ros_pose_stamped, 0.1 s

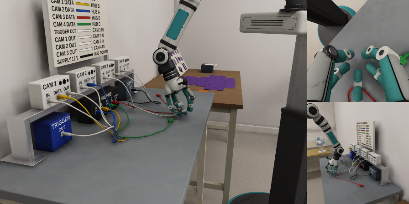R 196 459 37, -37 -26 -89, 73 51 -45, 34, tips 0 -25 147, 23 -8 147, 15 22 147, -15 20 147, -23 -7 146. Base. Camera -699 1093 401, 85 -45 -29, -47 -88 0
pose: {position: {x: 0.1959, y: 0.4588, z: 0.0366}, orientation: {x: -0.447, y: -0.864, z: 0.206, w: 0.106}}
gripper: {position: 0.0345}
thumb: {thumb_x: 0.0000, thumb_y: -0.0247, thumb_z: 0.1467}
index: {index_x: 0.0231, index_y: -0.0077, index_z: 0.1466}
middle: {middle_x: 0.0149, middle_y: 0.0216, middle_z: 0.1474}
ring: {ring_x: -0.0147, ring_y: 0.0199, ring_z: 0.1466}
little: {little_x: -0.0230, little_y: -0.0074, little_z: 0.1464}
base: {forward: 0.0000, left: 0.0000, turn_left: 0.000}

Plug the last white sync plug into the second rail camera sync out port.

pose: {position: {x: 0.1956, y: 0.4589, z: 0.0394}, orientation: {x: -0.455, y: -0.879, z: 0.127, w: 0.064}}
gripper: {position: 0.0425}
thumb: {thumb_x: 0.0000, thumb_y: -0.0305, thumb_z: 0.1466}
index: {index_x: 0.0293, index_y: -0.0092, index_z: 0.1465}
middle: {middle_x: 0.0181, middle_y: 0.0248, middle_z: 0.1463}
ring: {ring_x: -0.0177, ring_y: 0.0251, ring_z: 0.1465}
little: {little_x: -0.0291, little_y: -0.0094, little_z: 0.1463}
